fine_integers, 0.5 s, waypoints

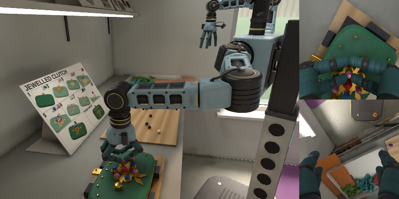R 365 -247 327, 0 0 -100, 0 100 0, 112, tips 19 -66 131, 19 66 131, -19 66 131, -19 -66 131. L 235 635 65, 8 -5 -100, -50 -87 0, 0, tips 19 6 108, 19 -7 108, -19 -10 109, -19 10 109. Base. Camera -167 1001 476, 58 -73 -36, -78 -62 0
36481,-24744,32706,2,-31398,-10,11170,1858,-6585,13116,1857,6569,13122,-1857,6569,13121,-1857,-6569,13122,23535,63502,6461,30099,-8013,1341,0,1859,639,10822,1857,-667,10808,-1857,-1046,10909,-1857,1035,10929,0,0,0

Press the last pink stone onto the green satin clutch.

36493,-24797,32695,5,-31405,-33,11170,1858,-6583,13116,1857,6567,13123,-1857,6567,13122,-1857,-6567,13123,23609,63676,5899,30132,-7938,1346,0,1859,530,10749,1857,-456,10659,-1857,-565,10612,-1857,565,10633,20,-20,0
